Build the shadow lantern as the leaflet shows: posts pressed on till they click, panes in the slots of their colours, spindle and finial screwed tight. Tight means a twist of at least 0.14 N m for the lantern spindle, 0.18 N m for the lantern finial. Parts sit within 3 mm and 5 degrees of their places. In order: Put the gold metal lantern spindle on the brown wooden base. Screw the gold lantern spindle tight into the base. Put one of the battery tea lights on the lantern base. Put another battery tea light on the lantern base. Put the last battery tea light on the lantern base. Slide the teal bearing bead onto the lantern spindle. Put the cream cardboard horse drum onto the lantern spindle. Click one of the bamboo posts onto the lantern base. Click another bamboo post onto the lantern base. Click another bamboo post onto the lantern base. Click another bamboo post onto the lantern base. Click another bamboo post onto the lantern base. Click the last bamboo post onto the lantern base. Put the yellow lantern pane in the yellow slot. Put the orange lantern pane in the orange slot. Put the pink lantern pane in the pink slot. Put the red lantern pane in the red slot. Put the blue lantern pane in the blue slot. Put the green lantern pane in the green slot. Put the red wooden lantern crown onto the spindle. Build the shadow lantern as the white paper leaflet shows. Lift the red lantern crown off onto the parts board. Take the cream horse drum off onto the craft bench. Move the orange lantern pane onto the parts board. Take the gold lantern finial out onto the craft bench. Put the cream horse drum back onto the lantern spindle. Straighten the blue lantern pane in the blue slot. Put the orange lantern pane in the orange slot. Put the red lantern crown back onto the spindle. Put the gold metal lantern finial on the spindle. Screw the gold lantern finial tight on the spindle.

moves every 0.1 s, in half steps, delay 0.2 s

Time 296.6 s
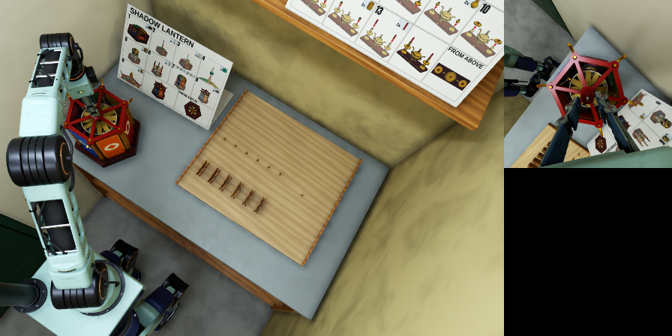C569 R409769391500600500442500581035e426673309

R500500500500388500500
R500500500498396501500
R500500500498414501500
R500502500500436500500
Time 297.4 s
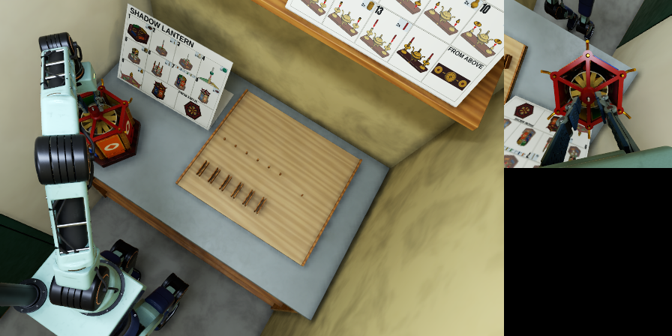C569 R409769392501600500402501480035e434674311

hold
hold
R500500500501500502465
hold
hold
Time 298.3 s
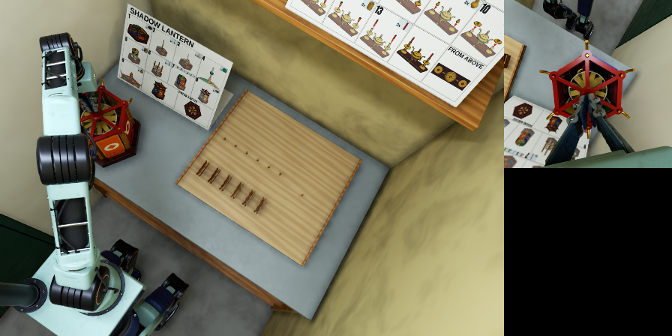C569 R409769391500600501402500480005e434674311

hold
R503500500499520498500
R503500500499556498500
R503500500499588498500
R503500500502604499500
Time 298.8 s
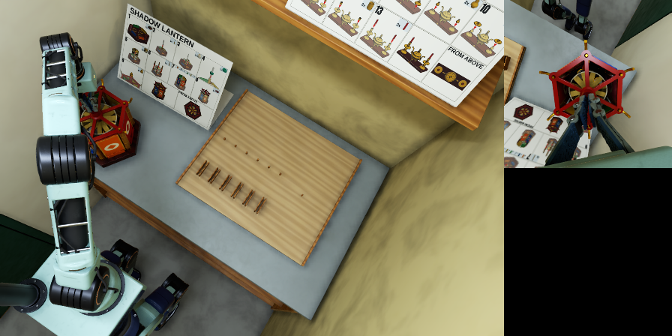C569 R409769391500600500400500492005e433674311

R502500499502610499500
R503500497500612497500
R502500499499612498500
R502500499499610498500
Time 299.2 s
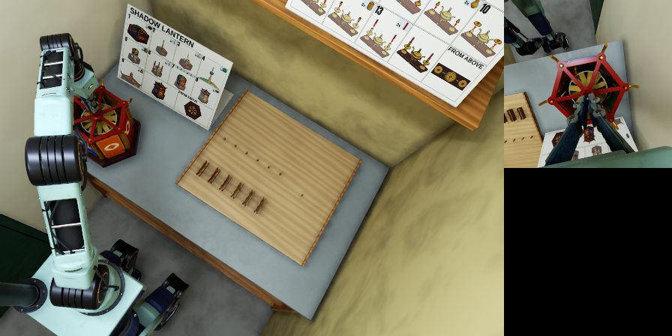C569 R409769391500600501424499565005e429673309

R502500499499612498500
R500500500500614497500
R500500500500614497500
R500500500500612500500e470500496
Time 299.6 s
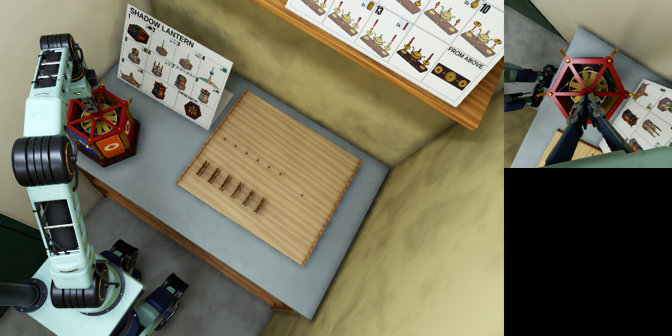C569 R409769391500600500500500600005e424672309

R498500501500610500500
R498500501500612497500
R501500502500610497500
R501500502502614499500
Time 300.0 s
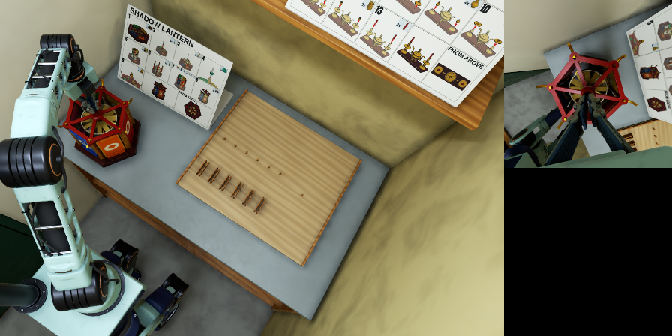C569 R409769391500600500575500566005e418673308

R501500502502612499500
R503500500500610500500
R503500500500612500500
R502500499500614497500
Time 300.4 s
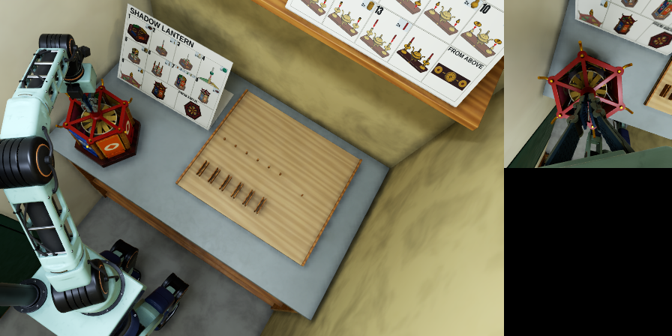C569 R408769391500600500599500487005e414673308

R502500499500612497500
R502500499499614498500
R500500500500610500500e472508501
R500500500500610500500
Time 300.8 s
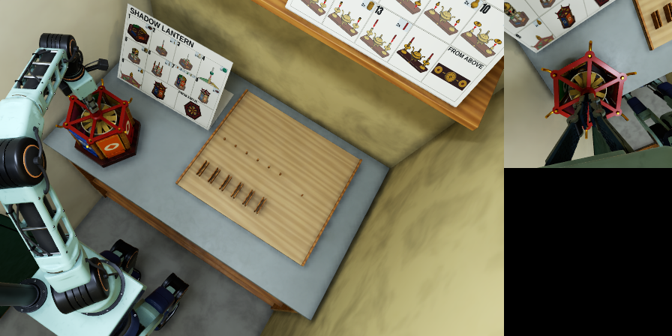C569 R409769391500600500554500416005e410674307

R499500498499610498500
R500500500499612498500
R500500500500612497500
R500500500502612499500
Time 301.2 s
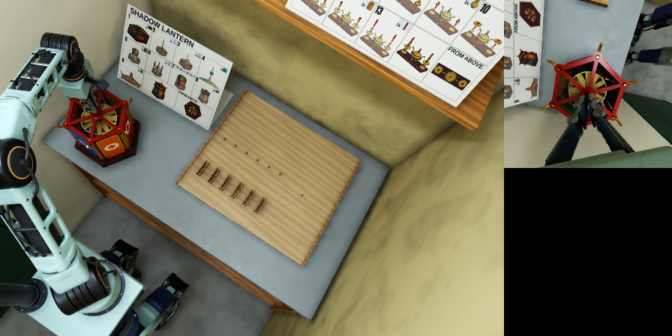C569 R409769391499600499473499404005e404675307

R500500503502612499500
R501500502500612500500
R501500502499602498500e467514502
R501502502499586498500e463518503
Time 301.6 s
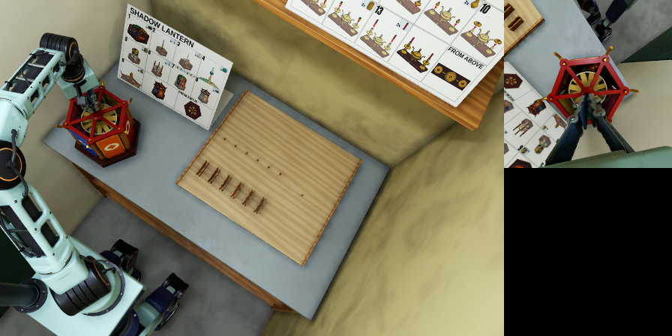C569 R409769391499600500409499458005e398677307

R501500502500560497500e462522501
R501500502502526499500
R501500502500506500500
hold
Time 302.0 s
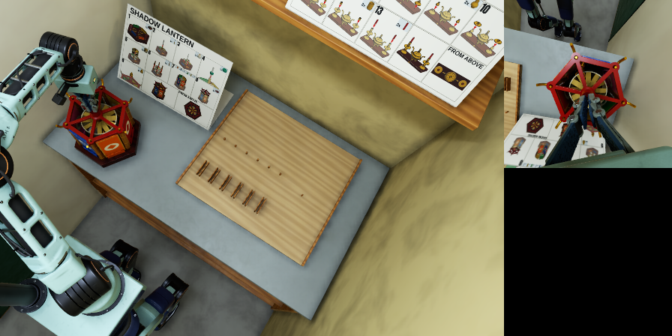C569 R408769391500600500401500513005e392681307

hold
R503500500500500500529
hold
hold
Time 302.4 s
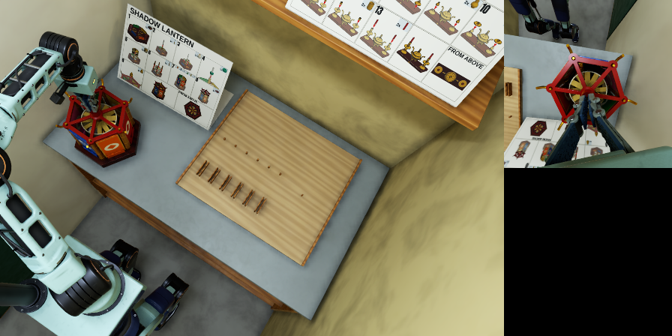C569 R409769391499600500401499514005e392681307

hold
hold
hold
R500500500500478500500
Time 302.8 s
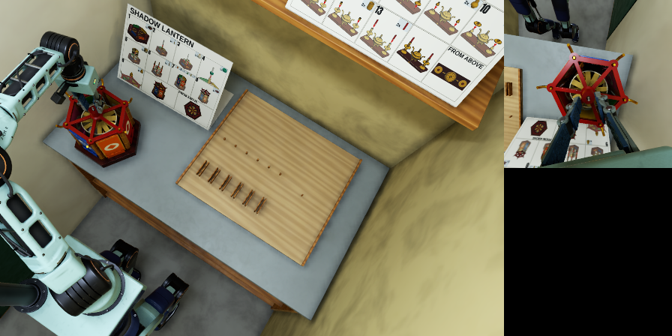C569 R409769391499600500401499514035e392681307

R500500500500442500500
R500500500500414500500
R500500500500396500500e523488499
R500500500501390502500
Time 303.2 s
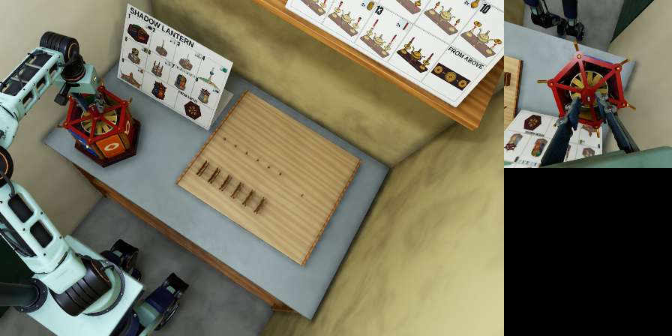C569 R409769391500600500401500484035e395679307

R500500500501390502500
R503500500500390500500
R501500502500390500500
R498500501498388501500
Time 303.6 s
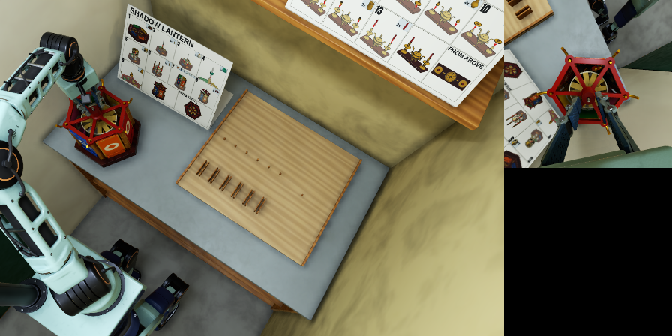C569 R409769391500600500446500416035e401676307

R500500500500388503500e520492502
R500500500501388502500
R499500498500388500500
R500500500500388500500
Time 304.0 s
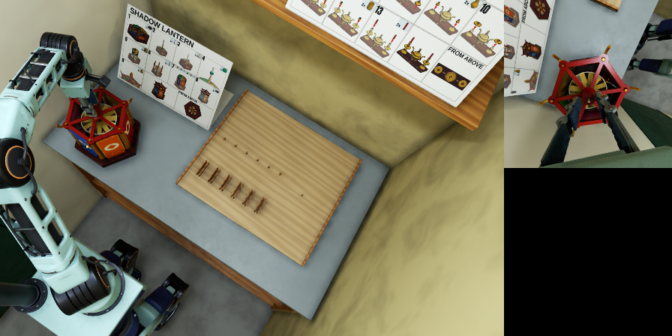C569 R409769391500600500527500404035e406674307

R500500500500388503500
R500500500498390501500
R500500500500388500500
R498500501501388502500
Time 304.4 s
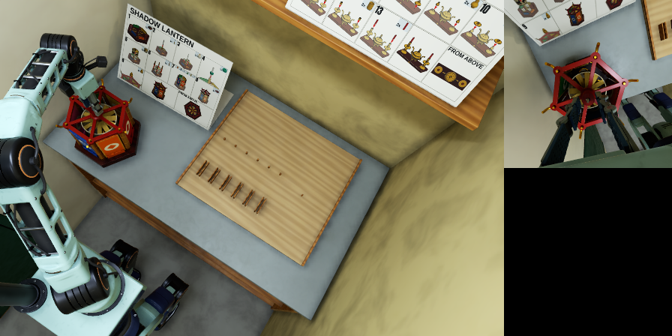C569 R409769391500600500591500458035e412673308

R500500500500390503500
R500500500498390501500
R500500500500388500500e515500503
R500500500500388500500
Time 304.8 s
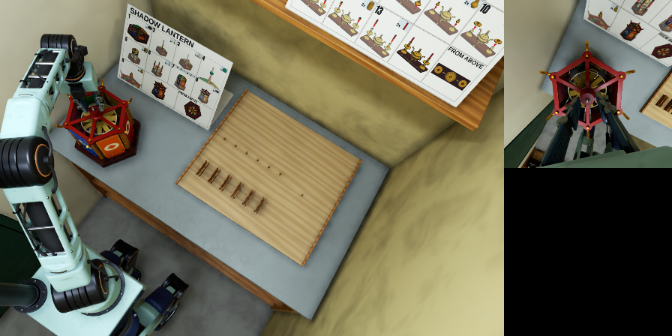C569 R409769391500600500591500541035e417673308

R499500498500388500500
R500500500500388503500
R500500500500388503500
R501502502500390500500
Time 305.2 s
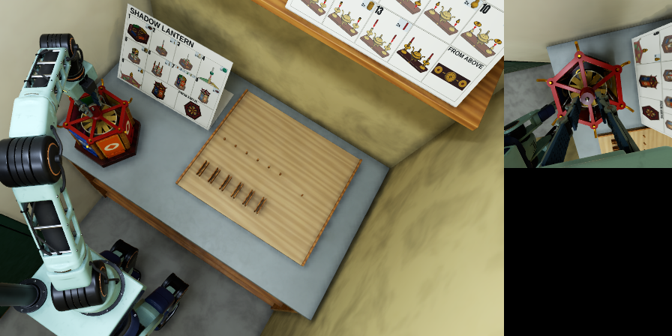C569 R409769391500600500528500596035e422673309

R500502500500390500500
R500500500500390503500e516502500
R502500499500388503500
R499500498500390500500
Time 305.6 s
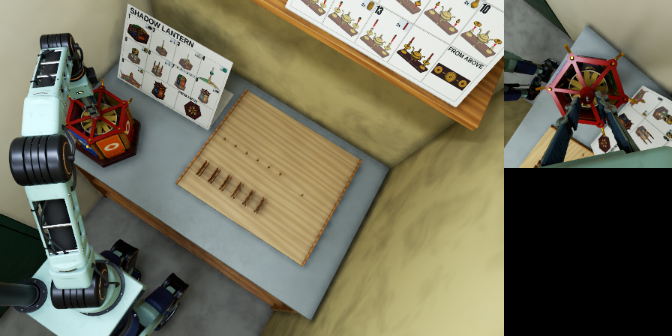C569 R409769392500600500446500584035e426673310

R500500500500388500500
R500500500500398500500
R500500500500416503500
R499500498498440501500e529504507
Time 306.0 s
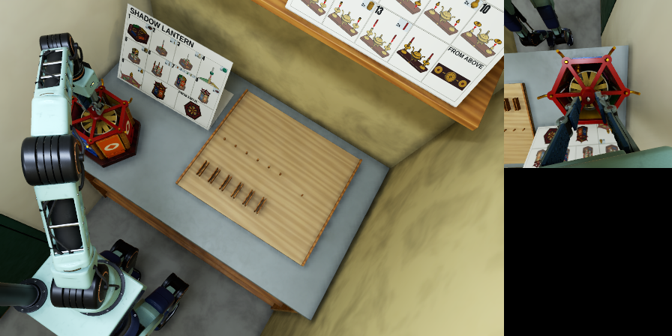C569 R409769392501600500401501516035e431674310

R500500500500472500500
hold
hold
hold
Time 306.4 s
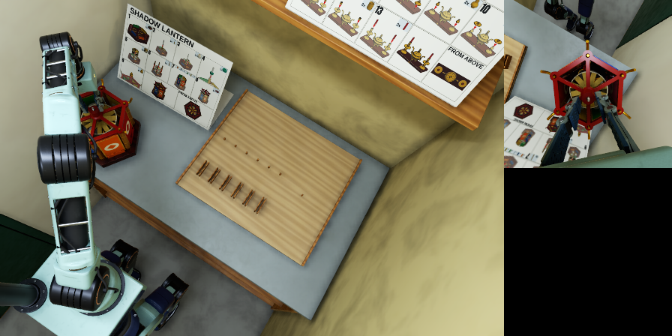C569 R409769392500600500402500479035e435674311

R500500500500502500465
hold
R500500500500500500500
hold
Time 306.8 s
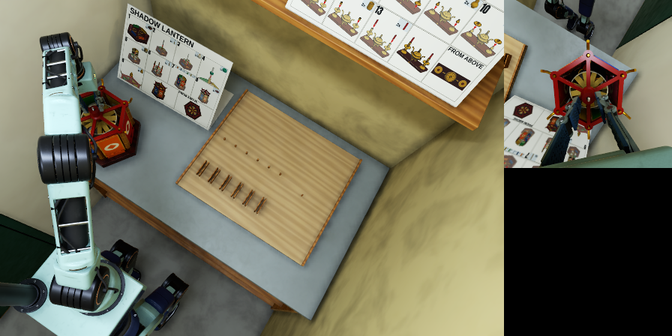C569 R409769391500600500402500480027e435674311

hold
hold
R503500500500518500500
R503500500500552500500
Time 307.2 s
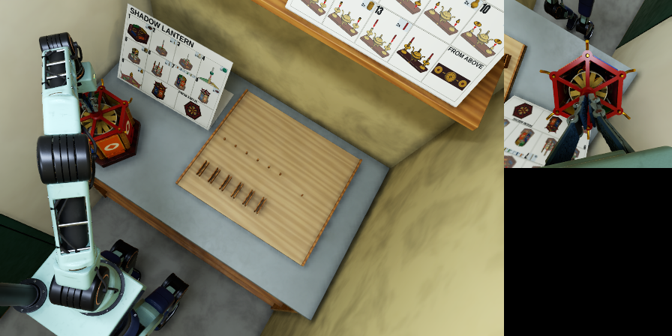C569 R409769391500600500402500480005e435674311

R503500500502584499500
R503500500500604497500
R503500500499612498500
R503500500499612498500
